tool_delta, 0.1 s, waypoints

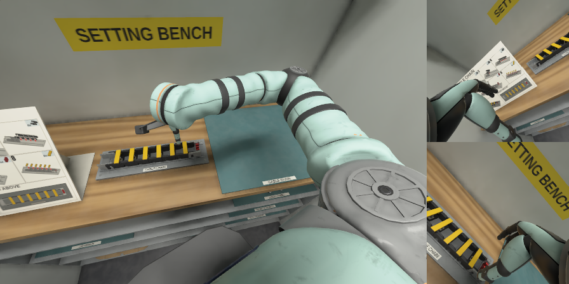R -94 369 332, -1 100 1, -20 -1 98, 45, tips 13 0 105, 13 78 105, 5 37 62. L -436 277 7, 0 100 -1, 49 -1 -87, 81, tips 13 10 103, 18 -89 104, 3 -90 105. Base. Head -29 47. Camera 542, 3 78 62, 100 -4 0

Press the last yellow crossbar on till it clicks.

R517463499500499500499t500501500i500500500m499500500 L500499500500501501500 B500500500 E503500
